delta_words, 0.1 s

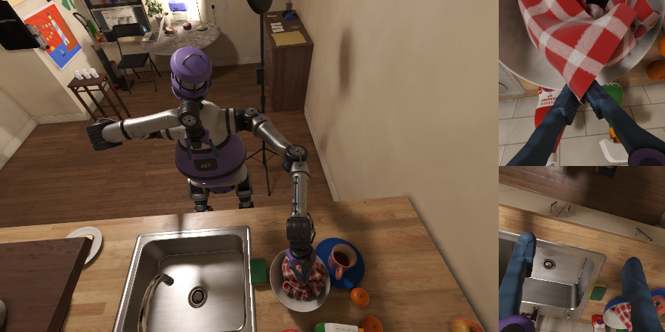R -228 669 608, 0 100 0, 100 0 6, 100. L 131 841 189, 10 90 -42, 96 1 27, 2. Camera 1004, -5 78 63, 100 6 0

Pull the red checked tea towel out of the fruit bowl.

R right 0 L left 1 up 44 away 3 tipnear 5 close 2
